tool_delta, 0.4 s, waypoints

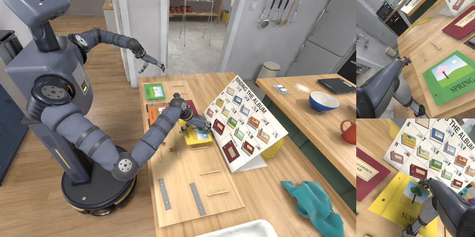R 134 656 578, 1 100 0, 97 -1 23, 96, tips 15 -24 116, 21 118 117, 4 118 118, -13 118 115, -28 109 99. L -136 621 1055, 1 100 0, -97 1 -23, 96, tips 15 35 107, 21 -129 108, 5 -130 109, -13 -130 105, -30 -124 84. Base. Camera 725, 5 71 71, 100 -7 0

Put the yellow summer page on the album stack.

R593424501501502500500t498501500i500493503m500497501r500498501 L500500500500500500500t500500500m500500500r500500500l500500500 B500500500
